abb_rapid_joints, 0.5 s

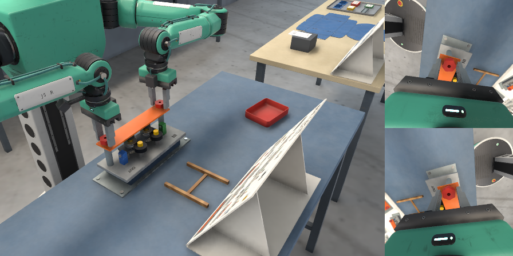R joints 93 44 -91 125 92 -90 -5, 457 -151 145, 1 -1 -100, -100 6 -1, 39. L joints 84 33 -82 121 88 -97 5, 454 85 144, 1 0 -100, 99 13 1, 39. Torso joints 631. Base. Camera 1102 -624 713, -48 66 -57, 81 59 -1
T_ROB_R: MoveAbsJ [93.1,43.6,-91.2,124.7,91.6,-89.8,-5.4], vmax, fine, tool0;
T_ROB_R: g_MoveTo 38.9;
T_ROB_L: MoveAbsJ [84.4,33.2,-81.7,121.5,88.1,-96.8,5.3], vmax, fine, tool0;
T_ROB_L: g_MoveTo 39.3;
Set_torso [631.0];
Set_base [0.0,0.0,0.0];

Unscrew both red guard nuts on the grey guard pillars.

T_ROB_R: MoveAbsJ [93.5,43.5,-91.7,124.4,92.1,-89.3,57.5], vmax, fine, tool0;
T_ROB_L: MoveAbsJ [85.3,33.0,-82.8,121.3,88.4,-96.4,-57.8], vmax, fine, tool0;
Set_base [0.0,-0.1,0.0];
